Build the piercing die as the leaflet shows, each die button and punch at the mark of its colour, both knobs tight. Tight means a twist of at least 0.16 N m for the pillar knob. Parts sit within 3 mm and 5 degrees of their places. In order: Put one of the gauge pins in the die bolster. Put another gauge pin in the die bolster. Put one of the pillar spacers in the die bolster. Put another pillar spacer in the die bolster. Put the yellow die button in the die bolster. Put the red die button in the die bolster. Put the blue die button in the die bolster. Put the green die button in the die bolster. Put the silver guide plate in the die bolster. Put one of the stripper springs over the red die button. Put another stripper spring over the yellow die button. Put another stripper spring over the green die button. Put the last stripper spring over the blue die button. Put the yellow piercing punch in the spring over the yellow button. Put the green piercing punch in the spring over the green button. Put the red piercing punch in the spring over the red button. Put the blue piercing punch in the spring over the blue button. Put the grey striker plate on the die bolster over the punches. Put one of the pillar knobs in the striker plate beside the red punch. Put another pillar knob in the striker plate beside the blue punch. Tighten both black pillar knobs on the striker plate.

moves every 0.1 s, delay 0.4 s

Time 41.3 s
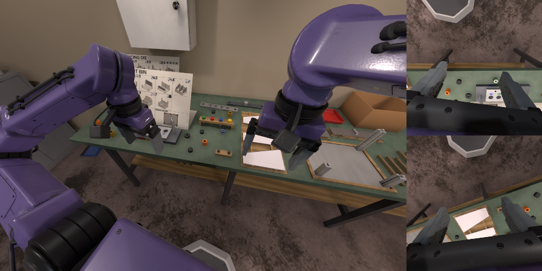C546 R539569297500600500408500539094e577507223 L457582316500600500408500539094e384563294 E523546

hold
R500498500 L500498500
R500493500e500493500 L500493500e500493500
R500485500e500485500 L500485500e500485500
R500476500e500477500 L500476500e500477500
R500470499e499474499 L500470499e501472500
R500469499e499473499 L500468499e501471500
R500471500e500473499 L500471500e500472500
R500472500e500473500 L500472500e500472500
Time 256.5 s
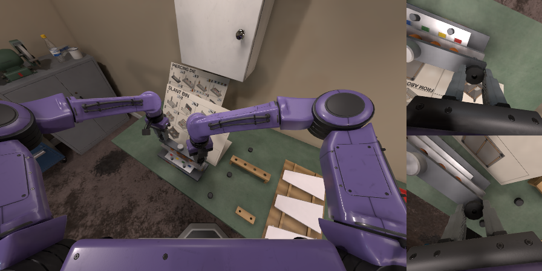C552 R497638324500600500595500530032e573554305 L450639354499600500408499540031e401553294 E500552

R500502500500571500500 L500501500500550499500
R500502500500571500500 L500501500500550499500
R500502500500571500500e482476489 L500501500499550500500e494513500
R500502500500571500500 L500501500499550500500
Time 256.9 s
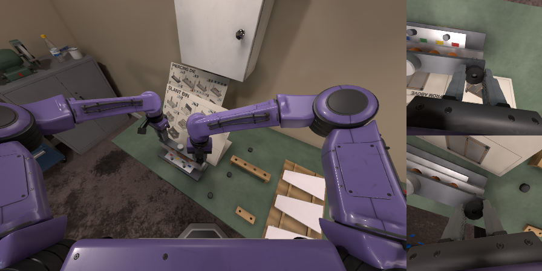C552 R497638324500600500599500489032e571550304 L450639354500600500423500564031e400554294 E500552

R500502500500571500500 L500501500499550500500
R500502499500571500500 L500501500499550499500
R500502499500571500500e476478485 L500501500499550499500e496513500
R500502499500571500500 L500501500500550500500
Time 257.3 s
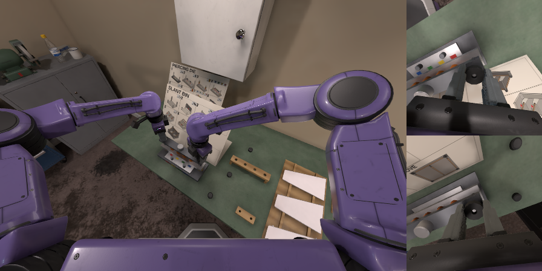C552 R496638324500600500559500419032e565541301 L450639354500600500472500596031e398558294 E500552

R500502499500571500500 L500501500500550500500
R500502499500571500500 L500501500499550500500e498511500
R500502499500571500500 L500501500499550500500
R500502499500571500500 L500501500500549500500
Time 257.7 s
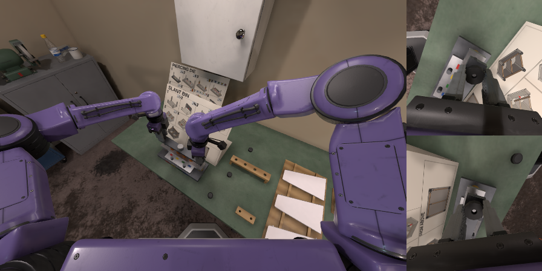C552 R496638324500600500480500402032e558533296 L449639354500600500531500595031e396562294 E500552

R500502499500571500500 L500501500500549500500e498510500
R500502499500571500500e478492486 L500500500500550500500
R500502499500571500500e489496493 L501501501500550500500
R500502499500571501500e496499498 L501501501500550500500
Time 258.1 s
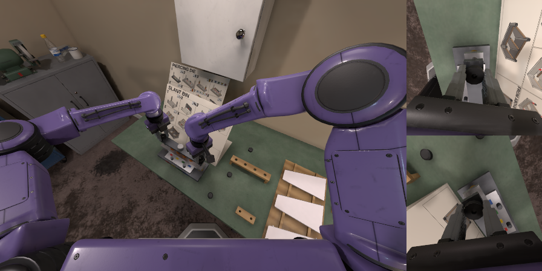C552 R497638325500600500414500449032e548527289 L449638354500600500579500562031e395566293 E500552

R500502499500571501500e498500499 L501500501500550500500
R499501499500571501500e500500500 L501500501500550500500
R499501499500571501500e497500498 L501500501500550500500
R499501499500571501500e498500499 L501500501500549500500
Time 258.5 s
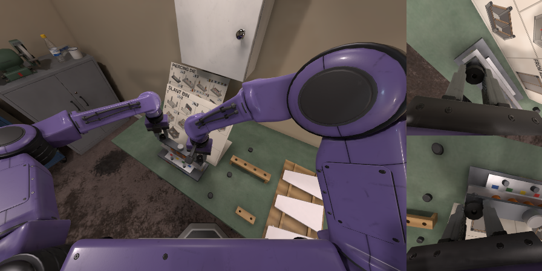C552 R497638325500600500404500529032e541524284 L449639355500600500600500508031e394569293 E500552

R499501499500571501500e498500499 L501500500500549500500
R499501499500567501500e498500499 L501500500500547500500
R499501499500548501500 L502500500500534500500
hold
